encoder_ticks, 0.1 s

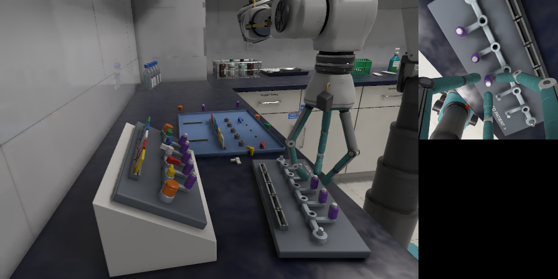R joints 70 24 -79 87 -109 91 -25, 514 -8 59, 0 0 -100, -7 -100 0, 28, tips 0 -20 199, 18 10 199, -18 10 199. Torso joints 441. Base. Camera 947 233 326, -53 -75 -38, -81 58 -2
2843,2326,1144,3033,806,3079,1758,28,0,-20,199,18,10,199,-18,10,199,441,0,0,2048

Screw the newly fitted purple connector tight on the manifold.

2863,2328,1117,3032,827,3060,1342,28,0,-20,199,18,10,199,-17,10,199,441,0,0,2048
